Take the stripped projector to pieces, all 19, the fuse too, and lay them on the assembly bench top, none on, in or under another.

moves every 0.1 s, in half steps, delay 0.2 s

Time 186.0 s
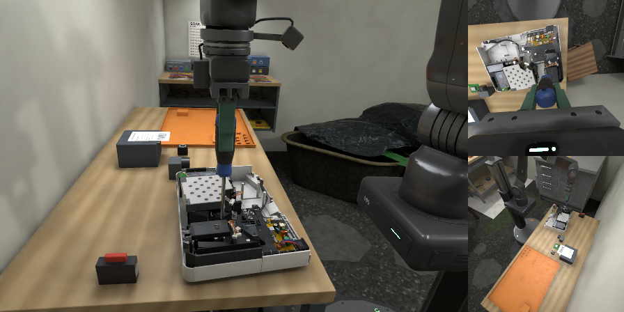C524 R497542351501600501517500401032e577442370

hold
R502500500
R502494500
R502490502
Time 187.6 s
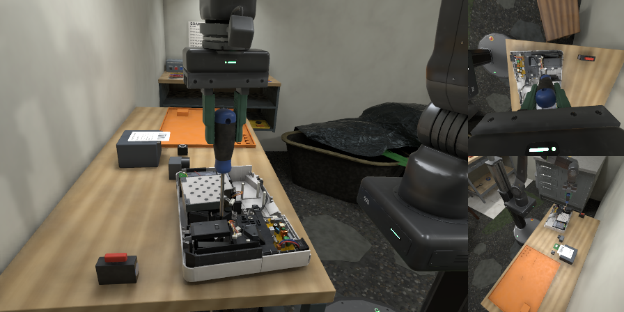C524 R497540351501600501402501481032e578442371

R502498502502608500500
R502498500502608500500
R502498500500608500500
R502498502500608502500
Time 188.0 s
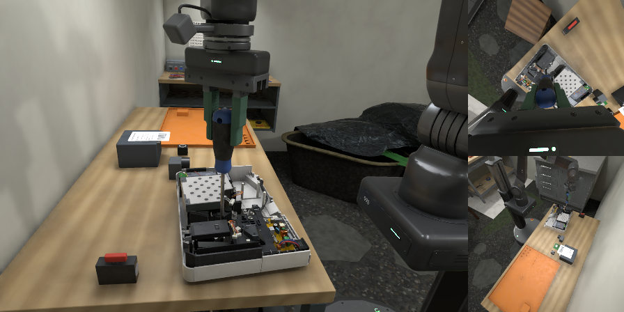C524 R497540351501600501419500559032e578442371

R502498502500608502500
R502498500500608500500
R502498502500608500500
R502498502502608502500
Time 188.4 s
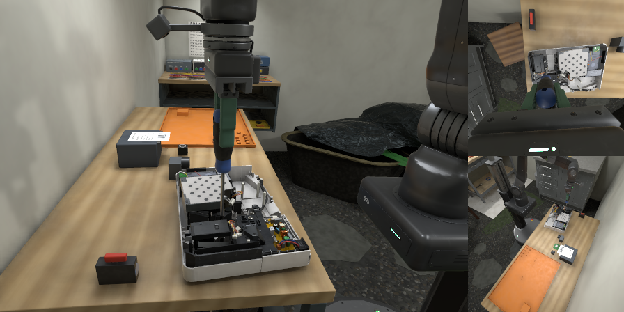C524 R497540351501600501488499599032e578442371

R502498502502606502500
R504498500500606500500
R502496502500608500500
R502496502500608502500
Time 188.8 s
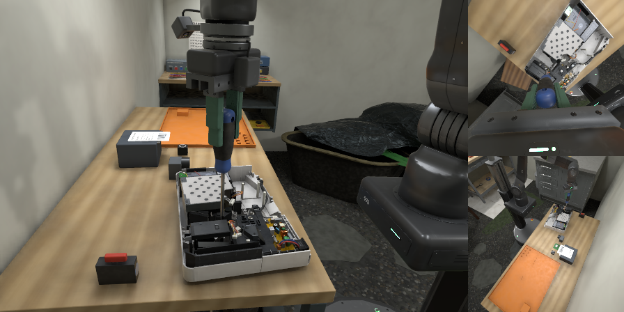C524 R497540351501600501556499583032e578442370

R502498502500600502500
R504498502500562502500
R502498502500522500500
hold
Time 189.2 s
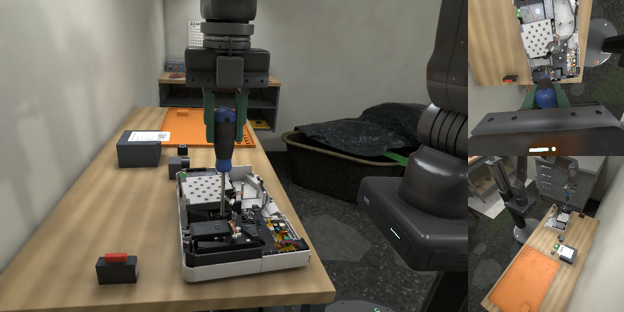C524 R497540352501600500600499508032e578442371

hold
R502504502
R502510502
R500510500
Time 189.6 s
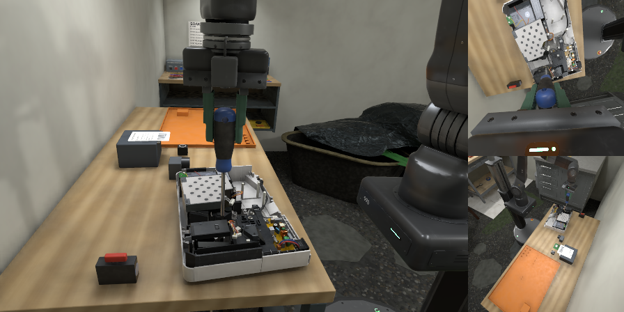C524 R497540352501600500600499498032e578442371

R500508500500494500500
R500506500500456500500
R502506502500414500500
R502506502498394500500
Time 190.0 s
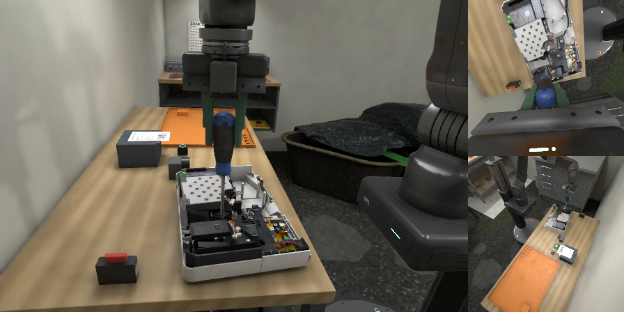C524 R496542352501600501600499500032e577442370

R502504502498392500500
R500504500500392500500
R502506500500392500500
R502506502500392500500
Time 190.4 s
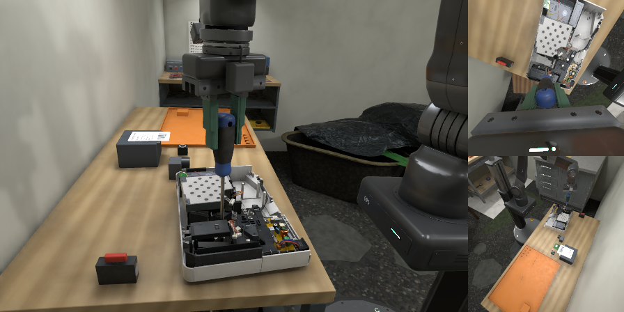C524 R496542352501600500582499558032e577442370

R502506502498390500500
R500504502500390500500
R500504502500392500500
R500504504500392500500
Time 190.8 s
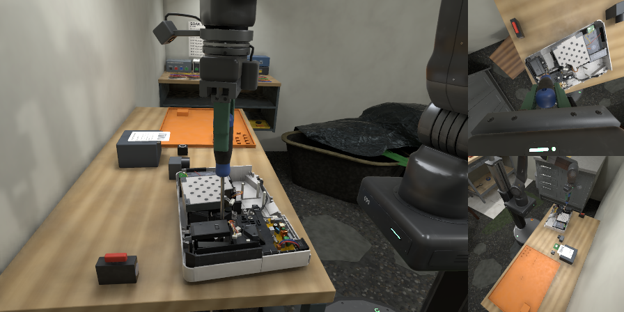C524 R497542351501600500503500600032e577442370

R502504504500392500500
R502504502500392502500
R502504502500390502500
R500504502500390500500
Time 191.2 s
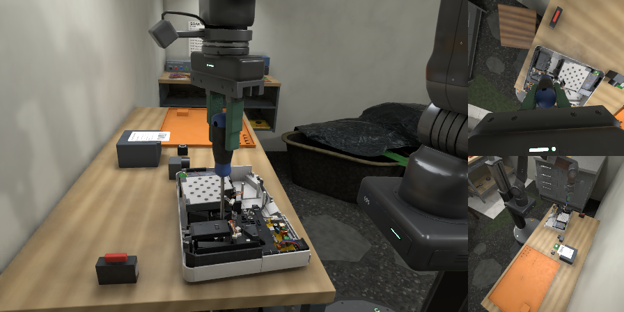C524 R497542351501600500429501571032e577442370

R500504502500392500500
R500506502500392502500
R502506502500392502500
R500506502500392502500
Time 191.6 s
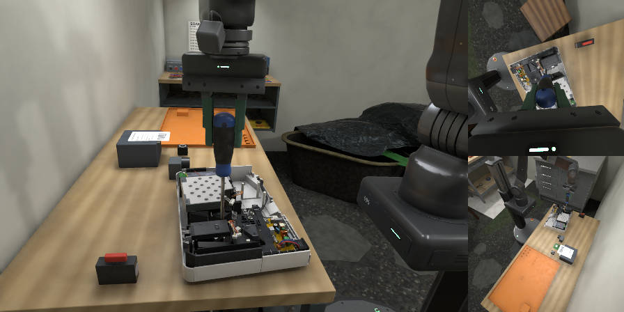C524 R497542351502600500400502506032e577442370

R500506502500390500500
R500506502500390500500
R500506502500392502500
R500506502500392502500
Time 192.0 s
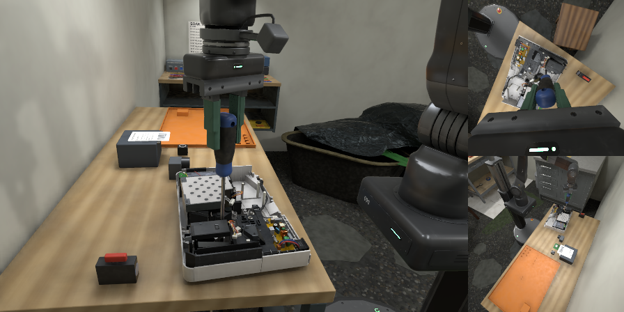C524 R497542351502600500435501424032e577443370

R500506502500398502500
R500506502500436502500
hold
hold
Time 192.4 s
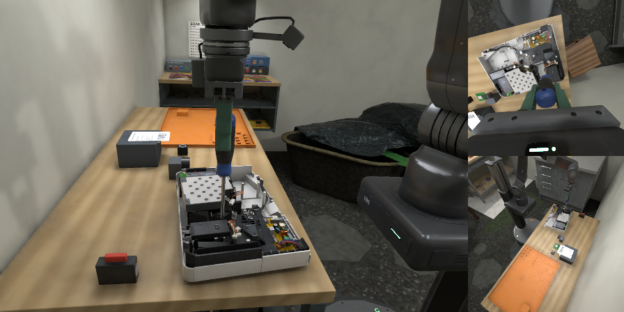C524 R497542352501600501509500400032e577442370

R500506502500500500500
hold
hold
R500500500
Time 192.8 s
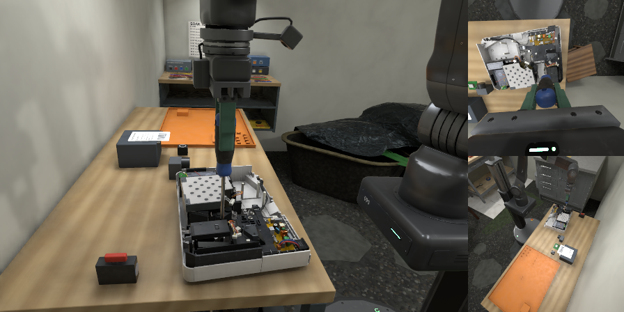C524 R497542352501600500518500402032e577442370

R500496500
R500490502500500502500
R502488502500508502500
R502490502500546502500
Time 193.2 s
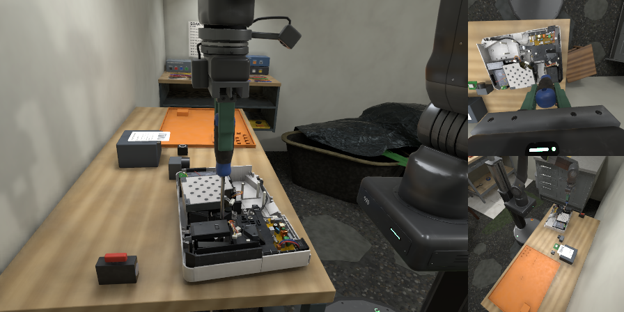C524 R496542352502600501518500402032e577443370

R502494500500586502500
R502496502500604502500
R504498502502606500500
R504498502502606500500
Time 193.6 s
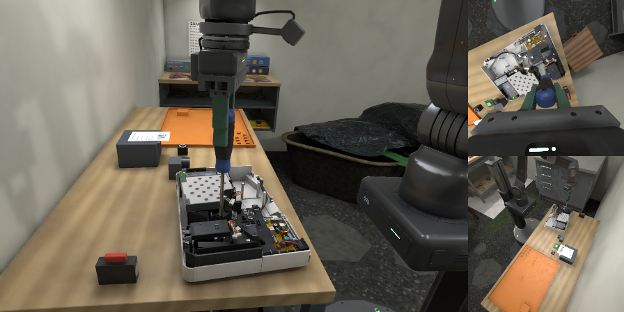C524 R496540352501600500484500401032e578442371

R502498502500608500500
R502498502500608502500
R502498502502608502500
R502498500502608500500
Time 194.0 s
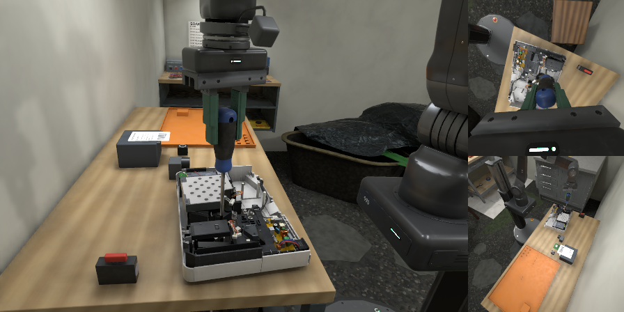C524 R497540352501600500412501453032e578442371

R502498500500606500500
R502498502500606500500
R502498504500608502500
R502498502500608502500
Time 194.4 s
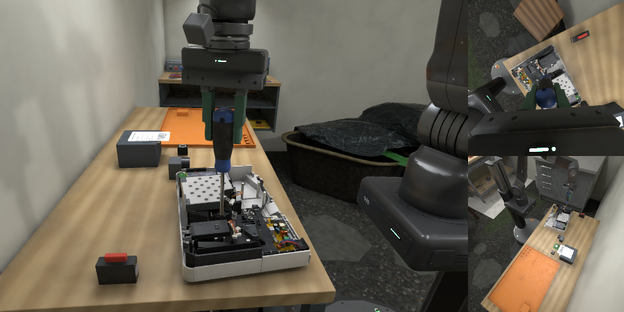C524 R497540351501600501405501531032e578442371

R504498502500608500500
R504498500500608500500
R502498500502608500500
R502498500502608500500
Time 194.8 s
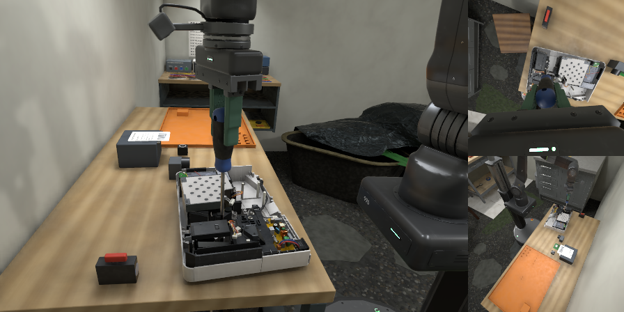C524 R497540352501600500459500591032e578442371

R500498502500608502500
R500498502500606502500
R502498502500606500500
R502498500500608500500
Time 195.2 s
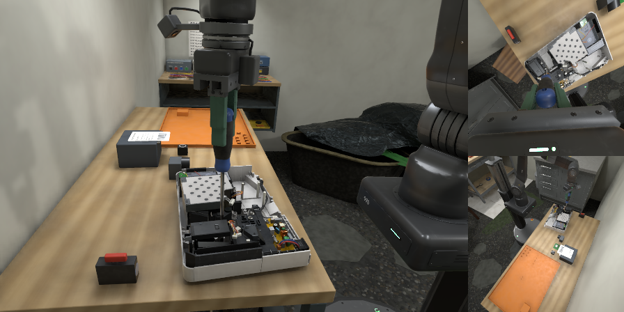C524 R496540352501600501538499592032e578442371

R504496500500608502500
R504498502502608502500
R502498502502600502500
R502498500500562500500
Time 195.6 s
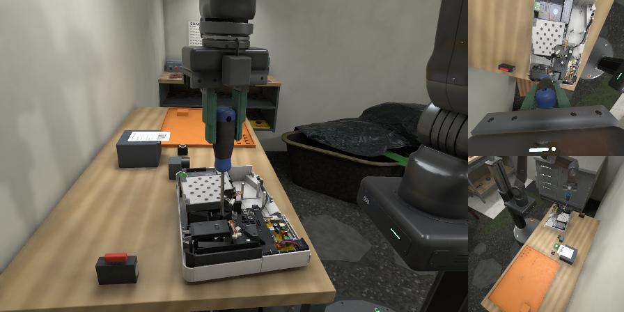C524 R496540352501600500590499544032e578442371

R502498500500522500500
hold
hold
R504504500
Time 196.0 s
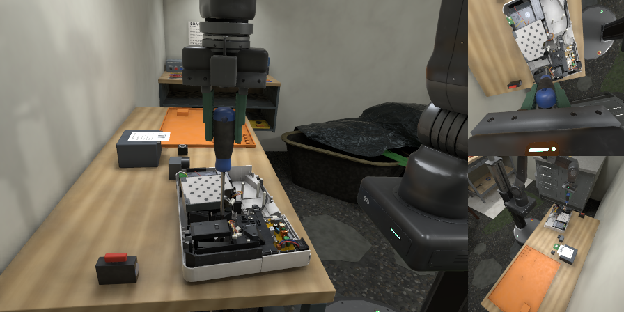C524 R496540352501600501600499497032e578442371

R504510500
R504512500
R504510502500494500500
R504506502498456500500
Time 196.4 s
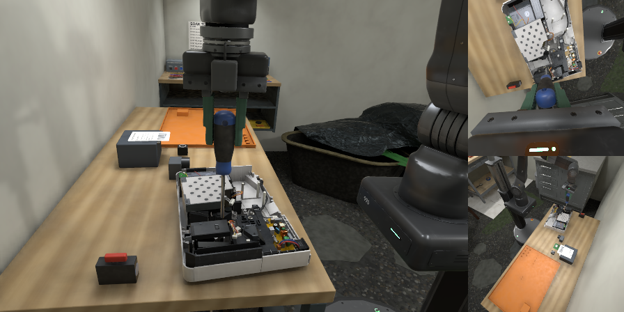C524 R497542351501600501600499498032e577442370

R502504502498414498500
R502506502500394498500
R502506502500386500500
R502506502500386500467
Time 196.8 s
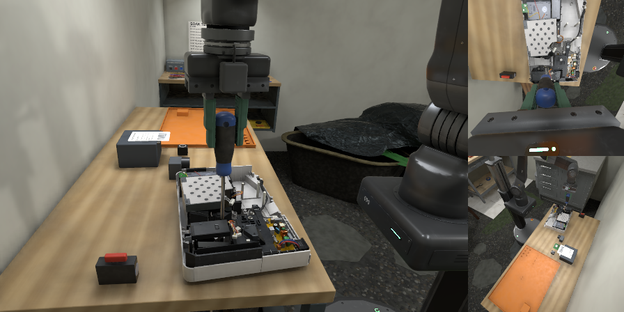C524 R497542351501600500596499528032e577442370

R502504502500384498500
R502506502500384498500
R502506502500386500500
R504506502500386498500
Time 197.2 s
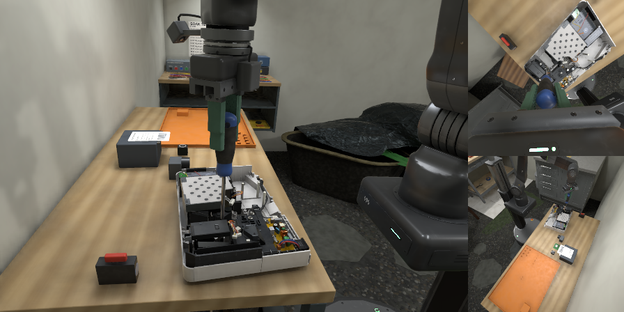C524 R497542351501600501537499593033e577442370

R504506502500388498500
R502506502500386498500
R502506502500394500500
R500506500500430500500
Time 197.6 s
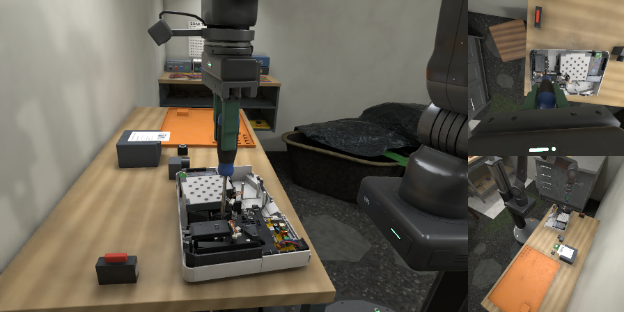C524 R497542351501600500458500591030e577442370

hold
R502506502
hold
R502504502
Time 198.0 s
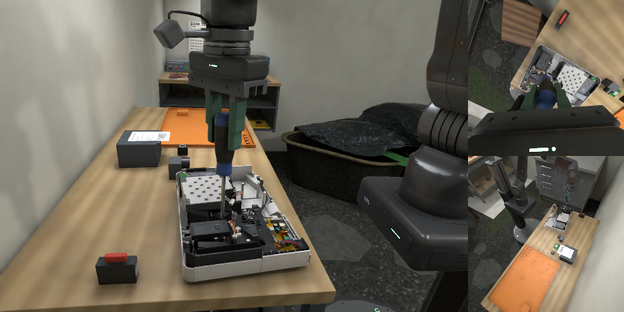C524 R497542351501600500427500568033e577442370

R502500502
R502494502
R504490502
R504484502
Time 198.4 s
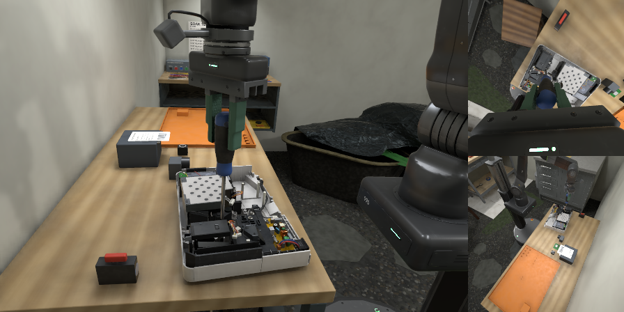C524 R497542351501600500427500568033e577442370

hold
hold
R502496502500498500500
hold
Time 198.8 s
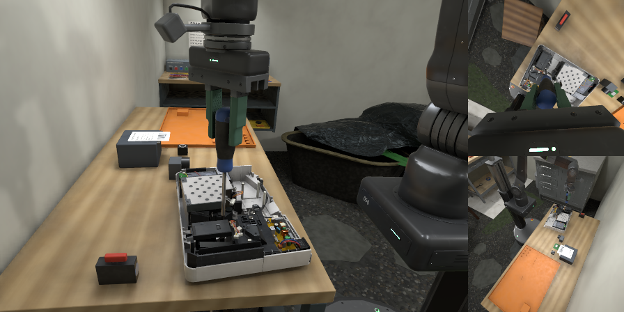C524 R497540351501600500425500566033e578442371

hold
hold
R502496500500508500500
R496496500500544500500
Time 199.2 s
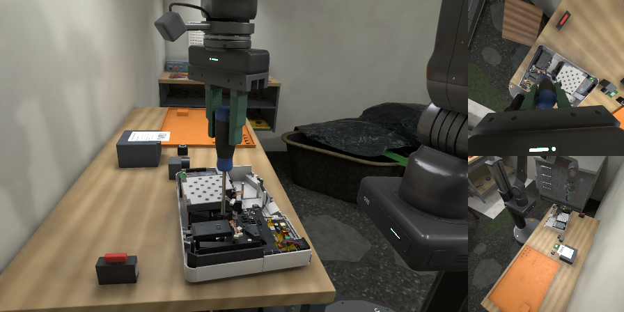C524 R497540352501600500425500566033e578442371

R492498499502584500500
R488500499502602500500
R488500499500604502500
R490498499500604502500
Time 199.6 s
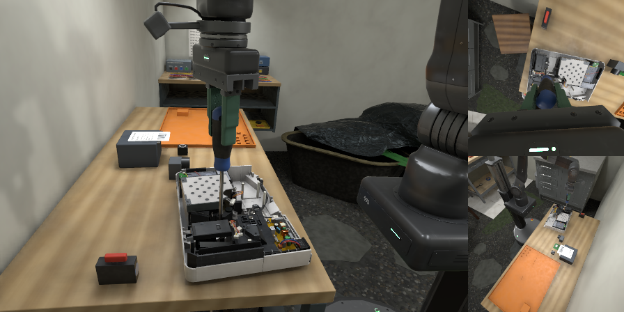C524 R495540351501600501459500591033e577442370

R492496499500606502500
R490498499500606502500
R490498501500606500500
R490498501500604500500
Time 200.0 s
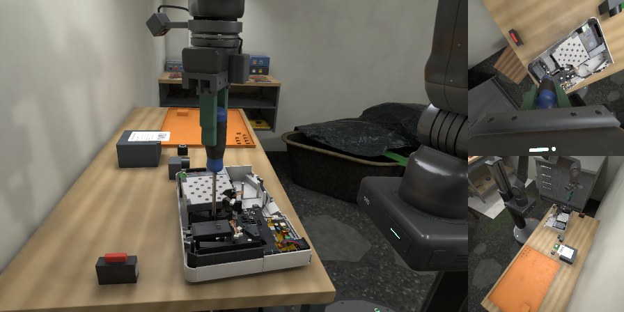C524 R492540351501600501537499593033e575443370

R490498499500604502500
R496502498502606502500
R500506500502598500500
R502504502500560500500
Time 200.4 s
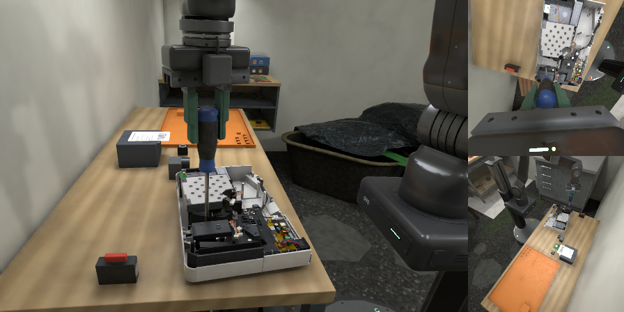C524 R490540350501600501593499538033e573444369

R502500502500522502500
hold
hold
R504496500
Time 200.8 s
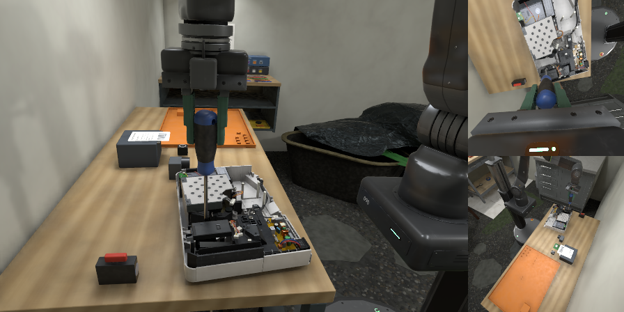C524 R490541350501600501600499501033e572445369

R504496500500506500500
R504498500500538500500
R502500502500572500500
R502500502500586500500
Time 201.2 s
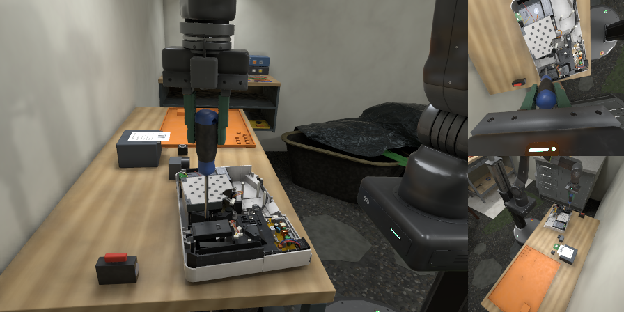C524 R490541350501600501600499495033e573445369

R502498502500582502500
R502496502500550502500
R502496502500518500500
hold
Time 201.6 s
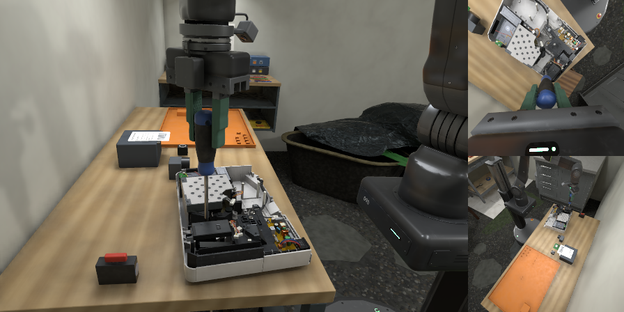C524 R490541350501600501580500441033e572445369

hold
R504502500
R504508500
R502510502
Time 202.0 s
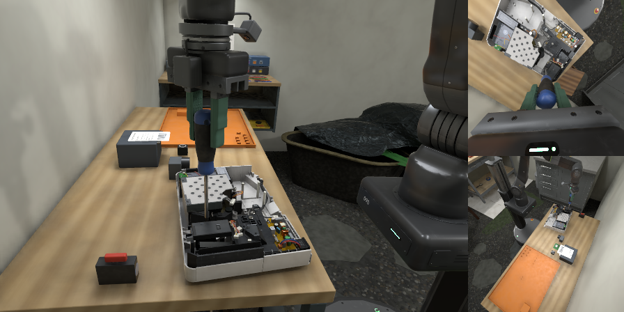C524 R490541350501600501578500438033e572445369

R502508502500492500500
R502504502500456502500
R502504502500416502500
R500504502498398500500
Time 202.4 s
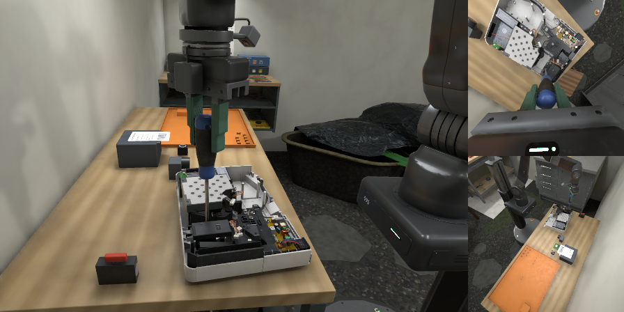C524 R490543350501600501582499443033e572445368

R500504502500394500500
R502504502500394500500
R502504502500394500500
R502504502500394500500
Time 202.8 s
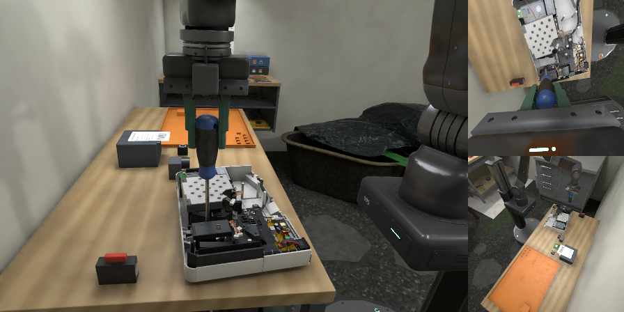C524 R490543350501600501599499514033e572445368

R502504502500394500500
R502504502500394500500
R502504502500394498500
R502504500500394498500
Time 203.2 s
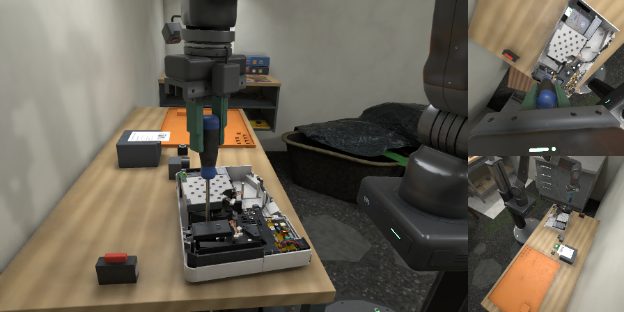C524 R490542350501600500567499575033e572445369

R504504500500394500500
R504504502500394500500
R502504502500394498500
R502504502500394498500
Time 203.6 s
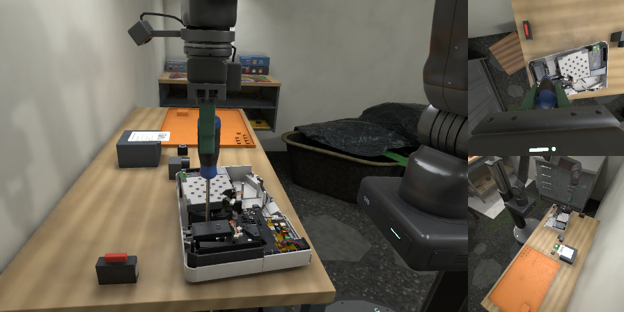C524 R491542350500600500483500599033e572445368

R502504502500394498500
R504504502500396500500
R504504502500396500500
R504504502500394500500
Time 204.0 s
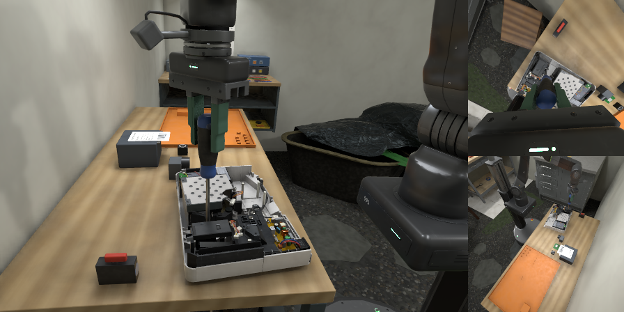C524 R490542350501600500418501557033e572445369

R502504500500394498500
R502504500500394498500
R502504502500394500500
R502504502500394500500
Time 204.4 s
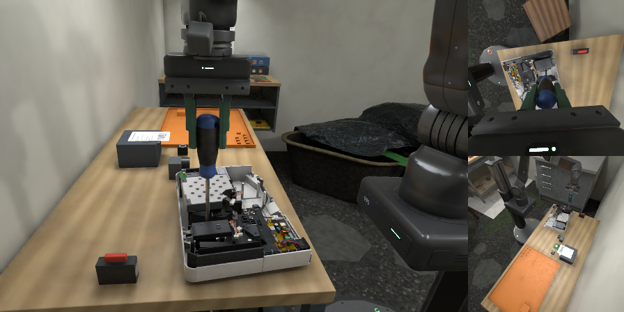C524 R491542350501600500402501482033e572445369

R502506502500394500500
R502506502500394500500
R502504502500394500500
R502506502500396500500
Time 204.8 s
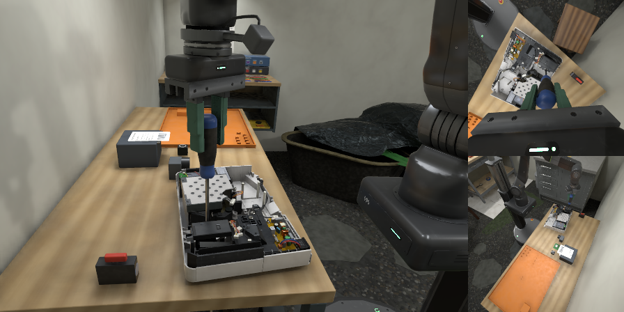C524 R491542350501600500444501417033e572445368

R500506502500402500500
R500506502500438500500
R500506502500478500500
hold
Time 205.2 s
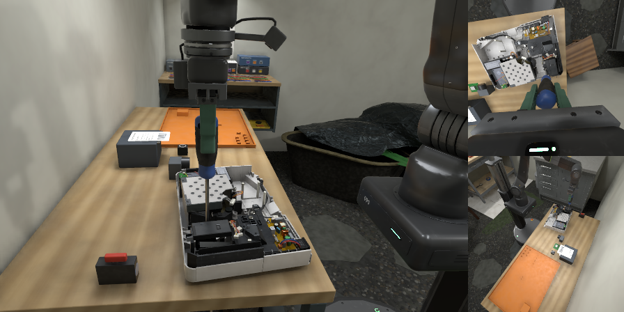C524 R491542350501600501514500401033e572445368

hold
R502500502
R500494502
R500488504
R502486504500506502500
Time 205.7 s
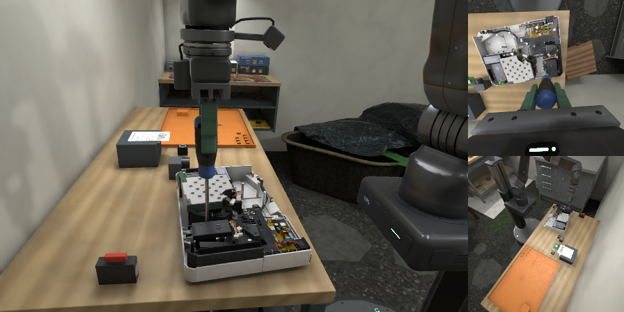C524 R491542350501600500518500402033e572445368

R504492502500544502500
R502496500500586500500
R500498500500604500500
R500498502502608500500
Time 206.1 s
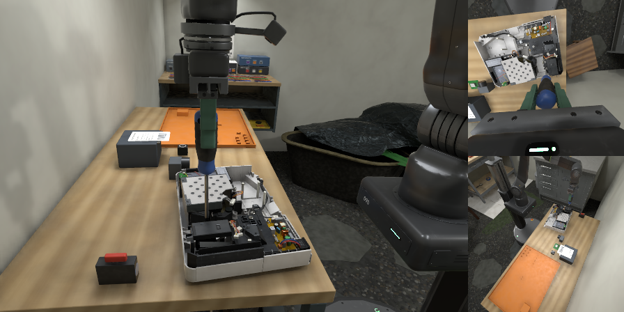C524 R491541350501600501511501401033e573444369

R502498502502608500500
R504498500500606502500
R504498502500606502500
R504498502502608500500
